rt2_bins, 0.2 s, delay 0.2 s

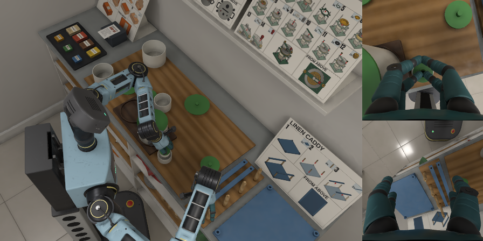R 420 -250 274, 0 0 -100, 0 100 0, 112, tips 19 -66 131, 19 66 131, -19 66 131, -19 -66 131. L 370 103 112, 40 7 -91, 16 -99 0, 0, tips 19 3 130, 19 -6 131, -19 -7 131, -19 9 130. Base. Camera 189 -650 1492, 17 53 -83, 97 -25 4

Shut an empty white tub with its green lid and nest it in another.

0 128 128 128 128 128 128 0 128 128 128 128 128 128 128 128 128 128 128 128 127 129 118 128 128 128 255 128 128 128 128 128 128 128 128 128 128 128 128 128 128 128
